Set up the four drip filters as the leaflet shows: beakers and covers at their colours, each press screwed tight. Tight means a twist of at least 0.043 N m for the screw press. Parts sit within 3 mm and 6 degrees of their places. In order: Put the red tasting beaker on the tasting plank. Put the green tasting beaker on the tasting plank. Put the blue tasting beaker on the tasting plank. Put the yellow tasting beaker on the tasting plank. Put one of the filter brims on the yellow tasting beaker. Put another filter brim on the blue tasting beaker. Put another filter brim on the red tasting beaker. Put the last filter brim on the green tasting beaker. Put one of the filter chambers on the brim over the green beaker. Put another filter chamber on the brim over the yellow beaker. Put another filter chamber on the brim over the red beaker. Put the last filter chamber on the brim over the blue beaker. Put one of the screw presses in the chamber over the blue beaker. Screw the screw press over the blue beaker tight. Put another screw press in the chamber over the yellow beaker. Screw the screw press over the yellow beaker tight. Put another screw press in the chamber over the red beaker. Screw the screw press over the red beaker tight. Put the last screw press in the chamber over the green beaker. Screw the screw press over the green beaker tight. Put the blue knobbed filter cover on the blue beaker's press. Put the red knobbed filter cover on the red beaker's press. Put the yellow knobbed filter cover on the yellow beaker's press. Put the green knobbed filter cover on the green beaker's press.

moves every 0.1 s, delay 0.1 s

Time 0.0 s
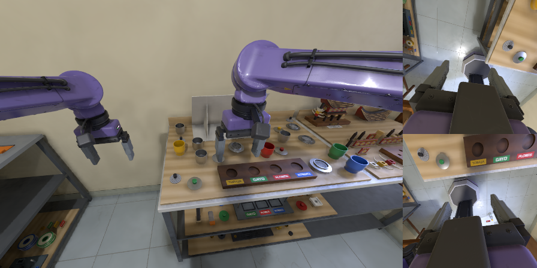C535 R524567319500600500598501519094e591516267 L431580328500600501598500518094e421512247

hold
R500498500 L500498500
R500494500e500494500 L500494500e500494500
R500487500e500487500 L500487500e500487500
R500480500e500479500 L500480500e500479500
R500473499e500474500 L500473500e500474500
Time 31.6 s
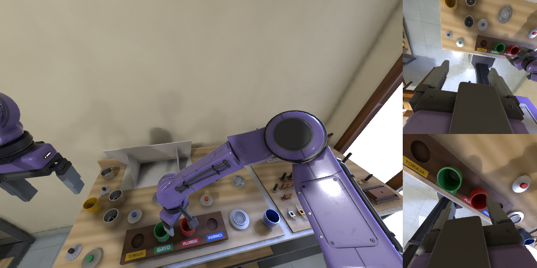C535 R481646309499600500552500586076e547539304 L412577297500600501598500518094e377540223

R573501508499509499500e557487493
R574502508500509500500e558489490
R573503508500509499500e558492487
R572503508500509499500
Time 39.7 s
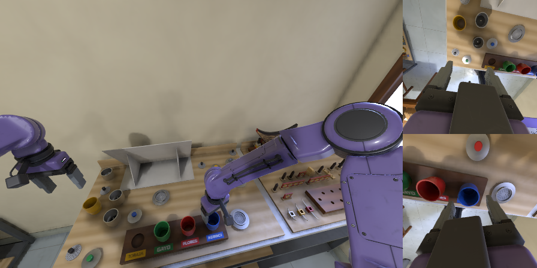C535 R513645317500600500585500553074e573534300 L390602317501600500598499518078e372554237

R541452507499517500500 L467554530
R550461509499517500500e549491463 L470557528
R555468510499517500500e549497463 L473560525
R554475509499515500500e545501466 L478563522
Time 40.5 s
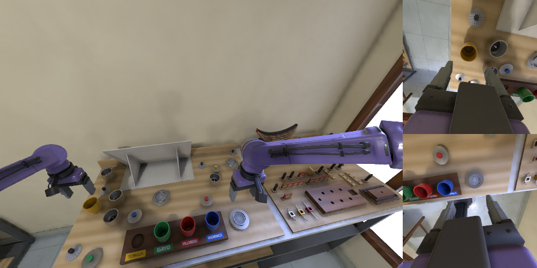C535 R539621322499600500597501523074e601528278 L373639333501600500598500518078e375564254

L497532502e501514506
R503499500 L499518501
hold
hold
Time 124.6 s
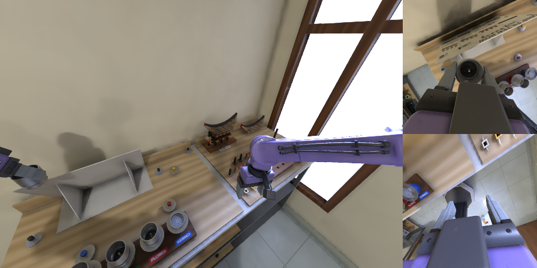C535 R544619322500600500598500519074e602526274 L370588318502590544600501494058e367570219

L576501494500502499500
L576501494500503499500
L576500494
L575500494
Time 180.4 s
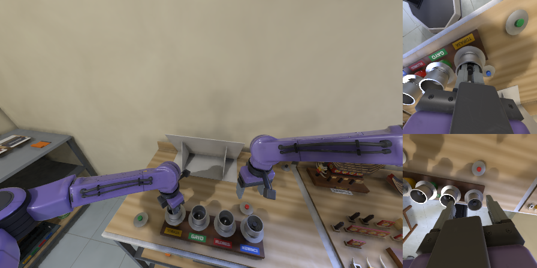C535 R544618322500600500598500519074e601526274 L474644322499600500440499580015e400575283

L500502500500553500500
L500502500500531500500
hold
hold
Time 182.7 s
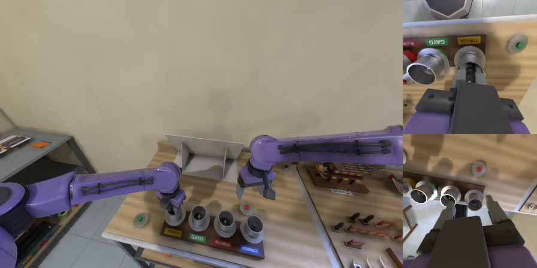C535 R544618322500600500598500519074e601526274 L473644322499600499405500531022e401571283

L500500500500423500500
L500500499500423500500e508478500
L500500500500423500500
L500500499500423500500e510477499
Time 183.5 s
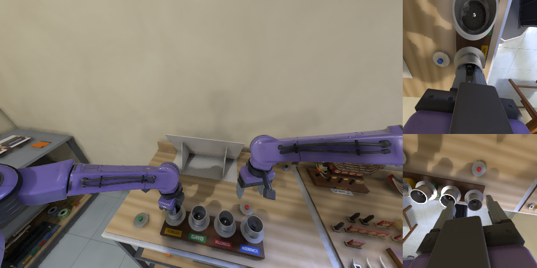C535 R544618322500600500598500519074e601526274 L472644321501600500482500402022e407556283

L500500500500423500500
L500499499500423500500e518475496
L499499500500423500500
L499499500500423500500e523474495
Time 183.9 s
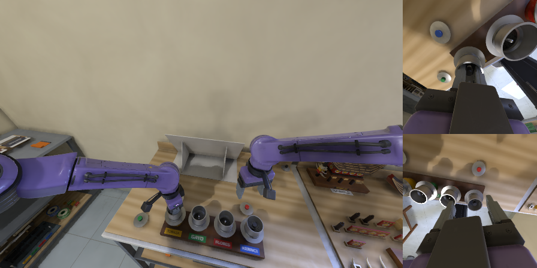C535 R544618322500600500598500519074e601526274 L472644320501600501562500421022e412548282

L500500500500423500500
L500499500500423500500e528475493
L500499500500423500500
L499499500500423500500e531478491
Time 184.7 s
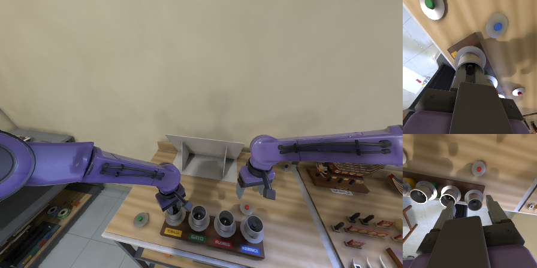C535 R544618322500600500598500519074e601526274 L474644319499600500570500572022e431532277

L500500500500423500500
L500500500501423500500
L500499500501423500500e536491488
L500499500501432500485
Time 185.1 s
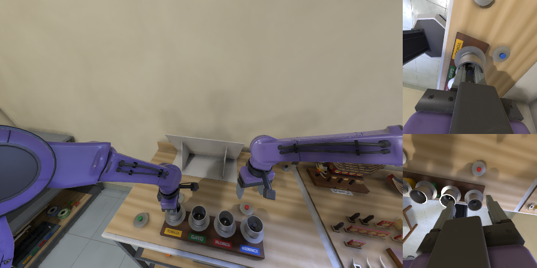C535 R544619322500600500598500519074e601526274 L474644320499600500492500600022e443528274

L500500500500454500500
L500500500500476500500
hold
L500501500500502500500
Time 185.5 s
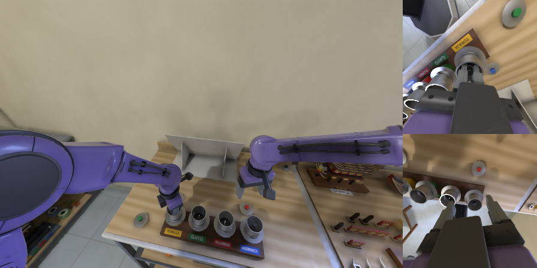C535 R544619322500600500598500519074e601526274 L474644321499600499444500583014e451526271

L500503500500515500500
L500505499500531500500
L500505500500551500500e476506510
L500505500500566500500e468509512
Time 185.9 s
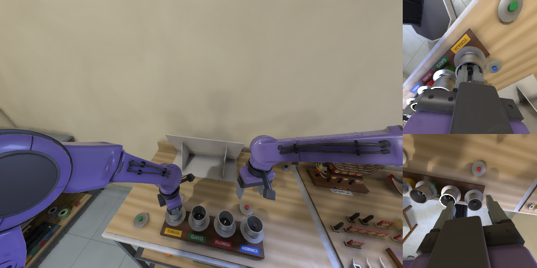C535 R544619322500600500598500519074e601526274 L474644321499600500460500592014e450527272

L500505500499576500500e462512514
L500505500499579500500e461514514
L500505500499580500500e460517514
L500505500499581499500
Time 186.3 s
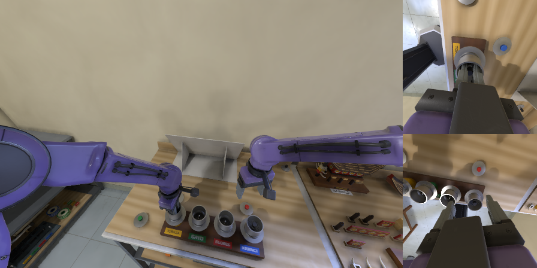C535 R544619322500600500598500519074e602526274 L474644320498600501538500593014e440529276

L500505500499581499500
L500505500499581499500e462524511
L500505499500581500500e464526511
L500505499500581500500e465529510
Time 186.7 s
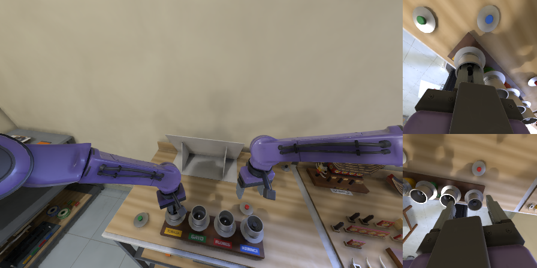C535 R544618322500600500598500519074e602526274 L474644320499600501595500530014e428534279

L500505499499581500500e467530509
L500505500499581500500e470531508
L500504500499581500500e473531507
L500504500499580500500e475531506
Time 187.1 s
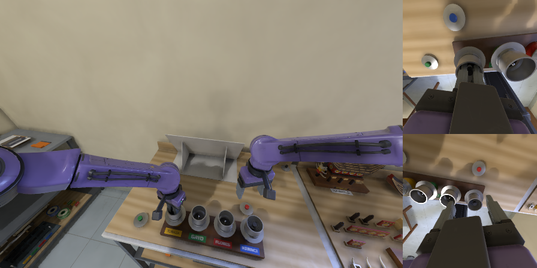C535 R544618322500600500598500519074e602526274 L472644320500600501584501445014e417543281

L499504500499580500500e477531505
L499504500499581500500e480530504
L499504500499581500500e481530503
L499504500500581500500e485529503
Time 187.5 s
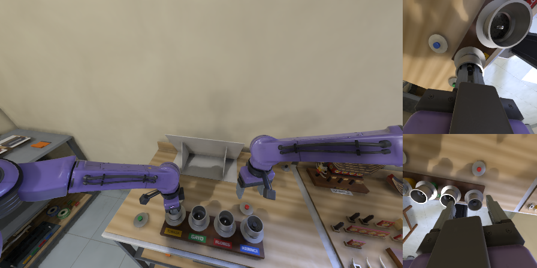C535 R544618322500600500598500519074e601526274 L472644321501600500511500401014e409552283

L499504500500581500500e486528502
L499504500500581500500e489527502
L499504500500581500500e489527501
L499504500500581500500e491526501
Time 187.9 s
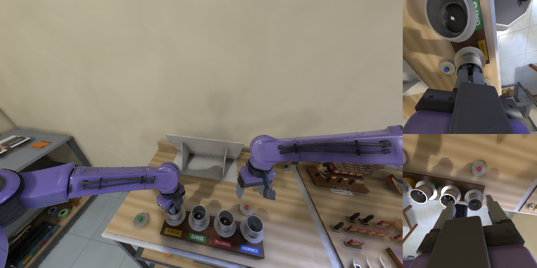C535 R544618322500600500598500519074e601526274 L472644322501600499431500428014e405560283

L499504500500580500500e490527500
L499504500500580500500e492526500
L499504500500580500500e494525500
L499504500500581500500e495526500
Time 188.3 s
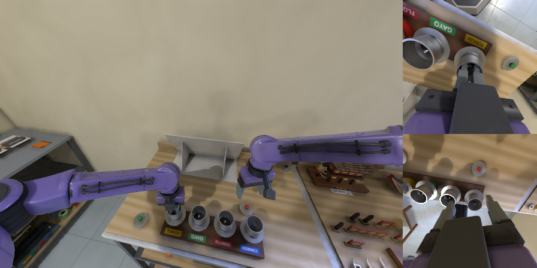C535 R544618322500600500598500519074e601526274 L473644322500600499400500507014e402568283

L499504500500581500500e495523499
L499503500500581500500e496523499
L499502500500581500500
L499501499500572500500e498521498
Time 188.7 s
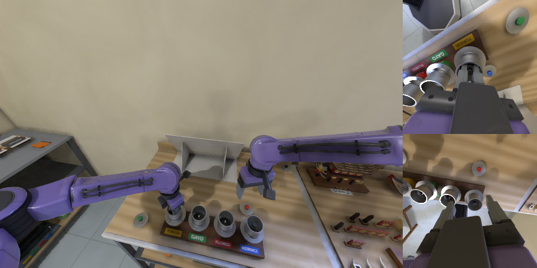C535 R544618322500600500598500519074e601526274 L474644321499600500442500582014e400574283

L499501499500549500500
hold
L499501500
hold
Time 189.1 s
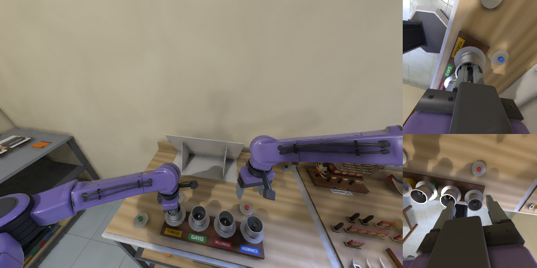C535 R544619322500600500598500519074e601526274 L474645320499600500491500600014e399580282

hold
L499501500500501501514
L499501500500501501507
L500500500500499500500
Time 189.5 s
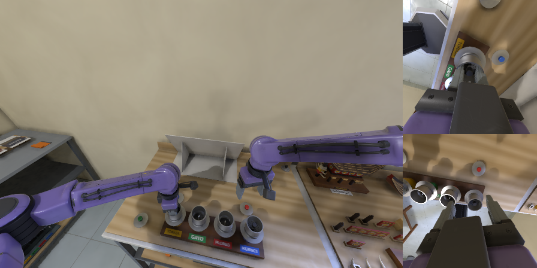C535 R544619322500600500598500519074e601526274 L474645320499600500492500600028e399580282

L501500501500481500500
L501499501500459500500e502490501
L501499501500439500500
L500499500500428500500e503481501
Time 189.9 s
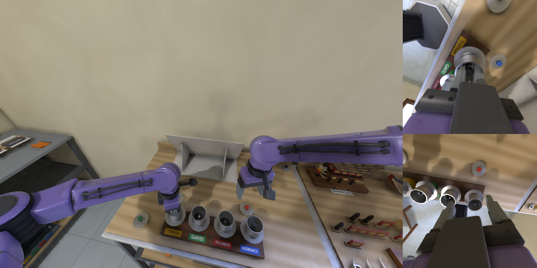C535 R544619322500600500598500519074e601526274 L474645321498600500469500595021e399578283

L500498500500424500500
L500499499500423500500e504479501
L500500500500423500500
L500500500500423500500e506481501
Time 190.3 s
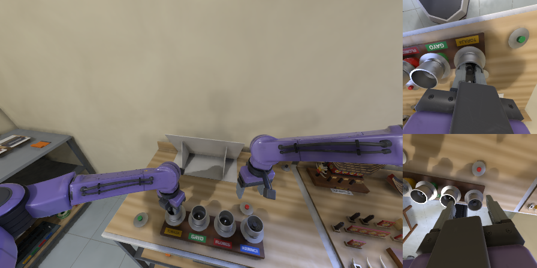C535 R544618322500600500598500519074e601526273 L474644322499600499409500542021e401571283

L500500500500423500500
L500500500500423500500e508478500
L500500500500423501500
L500500500500423501500e511477500
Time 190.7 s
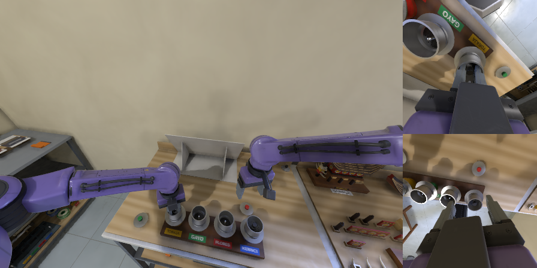C535 R544619322500600500598500519074e601526274 L472645322501600499409500459021e402565283

L500499500500423501500
L500499500500423500500e512477499
L500500500500423500500
L500500500500423500500e515476498
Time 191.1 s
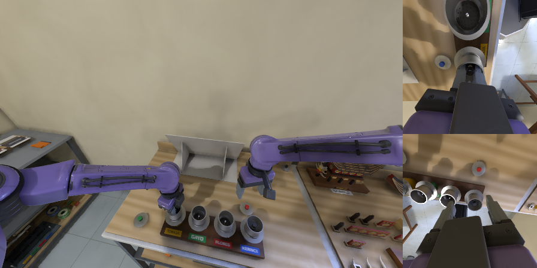C535 R544618322500600500598500519074e601526274 L472644321501600499470499405021e406557283

L500500499500423500500
L500500499500422500500e519474496
L500500499500422501500
L500500500500423501500e523475496
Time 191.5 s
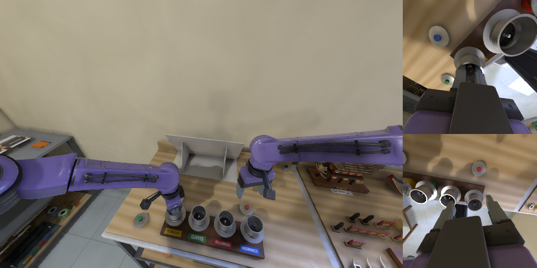C535 R544618322500600500598500519074e601526274 L472644320501600500552500415021e412548282

L500499500500423501500
L500499500500423500500
L500499500500423500500e529475492
L499500501500423500500
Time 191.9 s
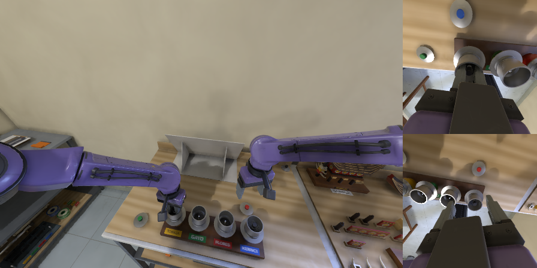C535 R544619322500600500598500519074e601526274 L473644319500600501599500483021e420540280

L499500501500423500500e532479491
L499500501501423501500
L500500500501423501500e535482490
L500499500500423501500
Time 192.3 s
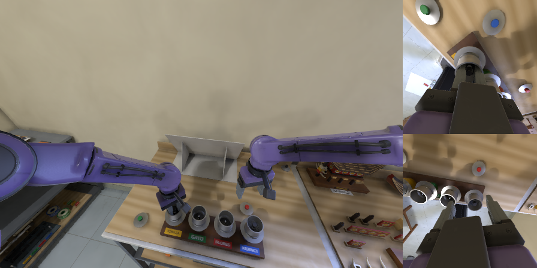C535 R544618322500600500598500519074e601526274 L474644319499600500577501563021e430533278

L500499500500423500500
L499500500500423500500
L499500500501423500500e536491488
L499500500501425501485
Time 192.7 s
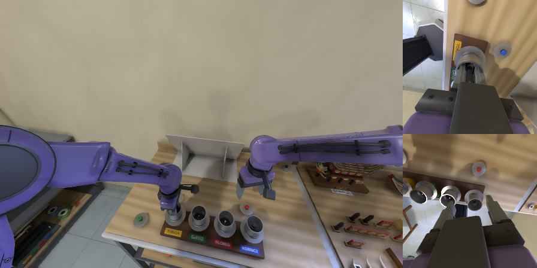C535 R544619322500600500598500519074e601526274 L474645320499600499503501600021e442528274

L500500501501443501500
L500500501500466500500
hold
hold
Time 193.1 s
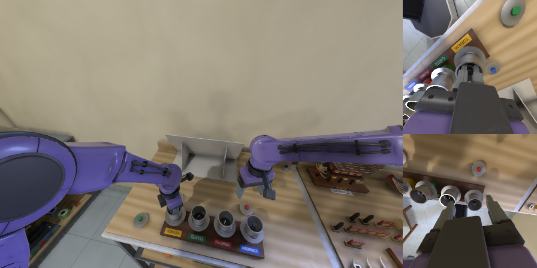C535 R544618322500600500598500519074e601526274 L474644321499600499446500584015e451526271

L500502499500509500500
L500504499500521500500
L501505499500541500500e482505509
L500505499500559500500e472507512
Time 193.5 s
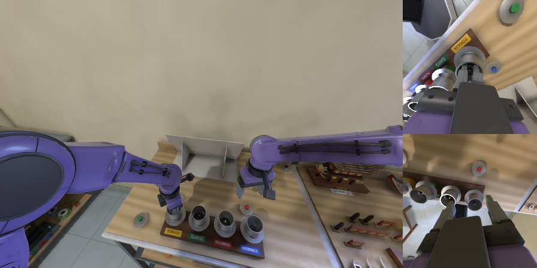C535 R544618322500600500598500519074e601526274 L474645321499600499455500589015e451527272

L500505499499572500500e464510514
L500505499499578499500
L500505500499580499500
L500505499499581499500e460518513
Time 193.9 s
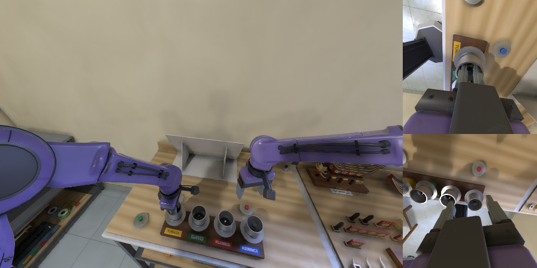C535 R544619322500600500598500519074e601526274 L474645320498600501528500596015e442528275

L500504499499581500500e460521513
L500504499499581500500
L500504500499581500500
L500504500499581499500e463527511
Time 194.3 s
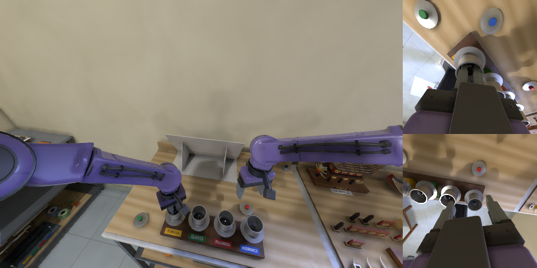C535 R544618322500600500598500519074e601526274 L474644319499600501592501539015e430533278

L500504500499581499500e465529510
L500504500499581499500e467531509
L500504500499581500500e470531508
L500504499499580500500e473532507
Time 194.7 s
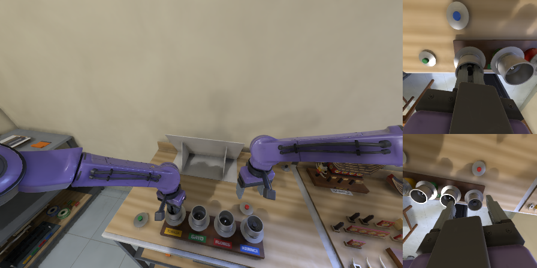C535 R544618322500600500598500519074e602526274 L473645320500600501589500454015e419541281

L499504499499580500500e475530505
L499504500499580499500e478531504
L499504500499581499500e480530503
L499504500499581500500e482530503
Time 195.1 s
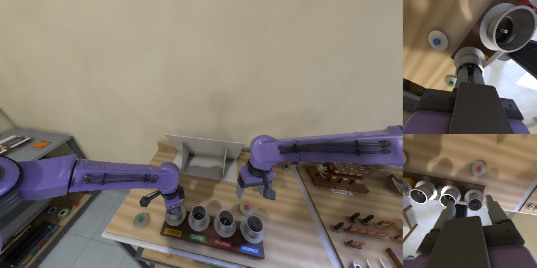C535 R544618322500600500598500519074e601526274 L472645320501600500521500402015e410550283

L499504500500581500500e485530503
L499504500500581500500e486528502
L499504500500581500500e488526501
L499504500500581500500e490526501
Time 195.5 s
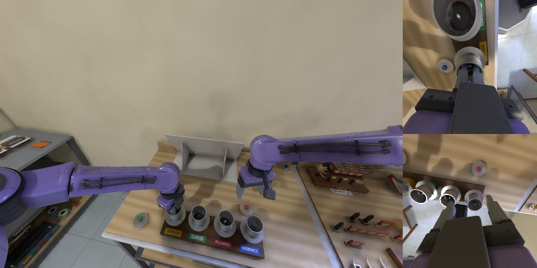C535 R544618322500600500598500519074e601526274 L472645322501600499438500421015e405559283

L499504500500581500500e490526500
L499504500499581500500e491527500
L499504500499581500500e493525500
L499503500499580500500e494525500
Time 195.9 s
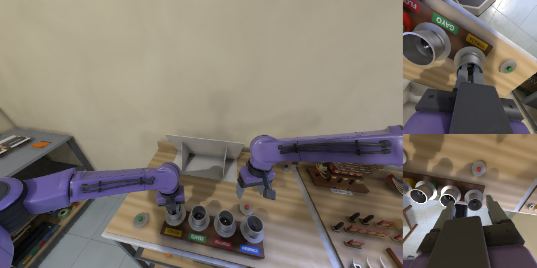C535 R544618322500600500598500519074e601526274 L473645322500600499400500498015e402566283

L499503500500580500500
L499503500500580500500e495525499
L499502500500581500500
L499501500499579500500e496524497
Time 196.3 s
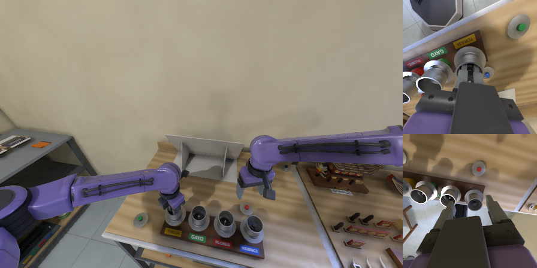C535 R544619322500600500598500519074e601526274 L474645322499600499434500575015e400573283

L499500500499561500500
L499500500500537500500
hold
hold
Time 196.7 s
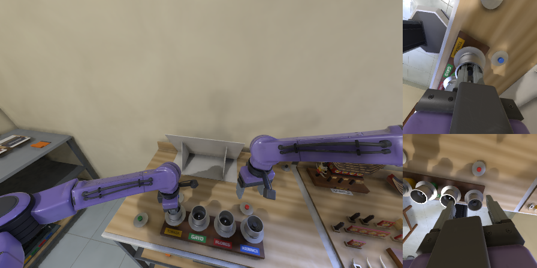C535 R544618322500600500598500519074e602526273 L474644321498600500491500600015e399579282

L500500500500502500500
hold
hold
hold
L500500500500500500515
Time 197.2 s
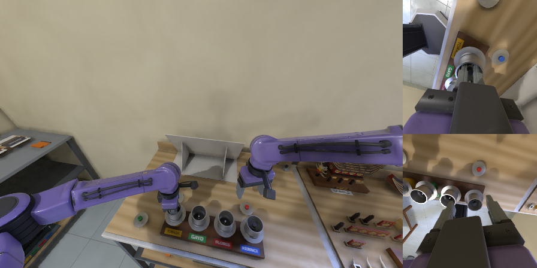C535 R544618322500600500598500519074e601526273 L474645321499600500494500600015e399579282

L500500500500500500507
hold
hold
L500500500500491500500
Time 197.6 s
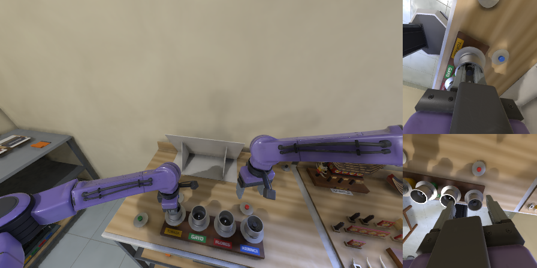C535 R544618322500600500598500519074e601526273 L474645321499600500494500600022e399579282

L500500500500468500500
L500499500500445500500e502485501
L501500499500429500500
L501499499500423500500e503482501
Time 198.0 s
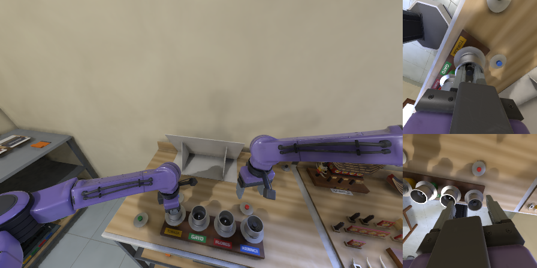C535 R544618322500600500598500519074e601526273 L474645321499600499469500595022e400577283

L500500499500421500500
L500500500500421500500
L500500500500421500500e505478500
L500500500500421500500
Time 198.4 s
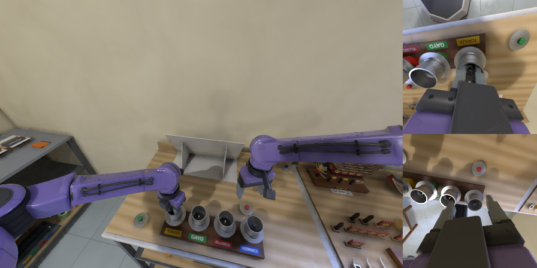C535 R544619322500600500598500519074e601526274 L474645322500600499408500539022e401571283

L500500500500421500500e507479500
L500499500500421500500
L500499500500421500500e510477500
L500499500499422500500
